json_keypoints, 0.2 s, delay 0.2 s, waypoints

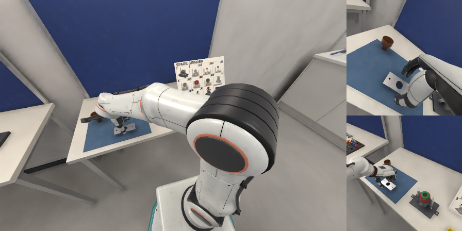R 522 316 54, 0 0 -100, 99 10 0, 75, tips 21 18 177, 34 115 178, 9 115 178, -14 57 94, -31 55 84. Camera 19 137 592, 68 -17 -72, -25 -97 0
{"arm": {"points": [521.8, 316.2, 174.2, 474.4, 311.3, 54.3, 568.9, 321.1, 54.2], "thumb": [21.3, 18.3, 176.8], "index": [33.9, 114.5, 178.4], "middle": [8.7, 114.8, 178.0], "ring": [-14.1, 56.9, 93.8], "little": [-30.5, 55.2, 84.3]}}

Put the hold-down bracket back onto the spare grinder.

{"arm": {"points": [523.0, 319.1, 158.2, 478.8, 313.8, 38.3, 567.0, 323.2, 38.1], "thumb": [21.3, 20.3, 176.8], "index": [33.9, 112.5, 178.4], "middle": [8.7, 112.8, 178.0], "ring": [-14.1, 57.9, 93.8], "little": [-30.0, 56.0, 83.7]}}
